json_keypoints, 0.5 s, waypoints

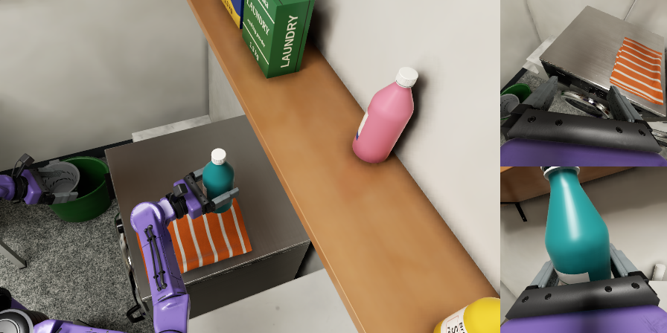R 584 -436 355, 84 -54 0, -54 -84 -1, 81. L 469 31 181, 70 -37 -62, -47 -88 0, 93. Camera 56 -666 1235, 55 17 -82, 39 -92 7
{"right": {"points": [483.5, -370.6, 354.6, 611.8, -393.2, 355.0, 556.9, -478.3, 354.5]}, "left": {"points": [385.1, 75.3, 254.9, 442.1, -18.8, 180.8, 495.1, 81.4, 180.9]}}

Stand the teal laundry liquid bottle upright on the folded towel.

{"right": {"points": [513.7, -361.0, 186.5, 641.4, -348.1, 186.4, 617.6, -436.3, 186.3]}, "left": {"points": [384.9, 75.6, 255.0, 441.9, -18.6, 180.9, 494.9, 81.6, 181.0]}}
